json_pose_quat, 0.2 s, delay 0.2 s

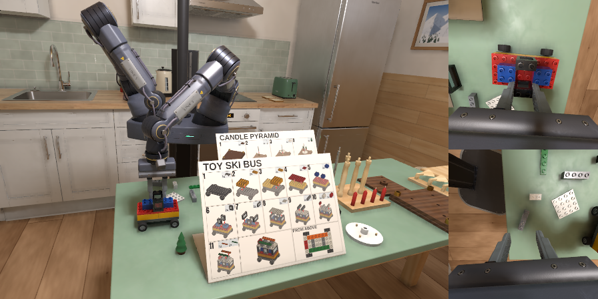R 310 -58 890, 0 1 -100, 92 39 0, 46. L 537 -10 849, 0 0 -100, 25 -97 0, 31. Base. Camera 1308 158 1298, -94 5 -34, 3 100 6
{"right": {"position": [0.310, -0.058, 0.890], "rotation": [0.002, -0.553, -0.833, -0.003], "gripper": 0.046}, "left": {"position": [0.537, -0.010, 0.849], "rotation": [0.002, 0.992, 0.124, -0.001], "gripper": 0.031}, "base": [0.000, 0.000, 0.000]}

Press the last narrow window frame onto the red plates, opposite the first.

{"right": {"position": [0.311, -0.058, 0.891]}, "left": {"position": [0.536, -0.007, 0.844], "rotation": [-0.001, 0.992, 0.124, -0.003], "gripper": 0.000}}
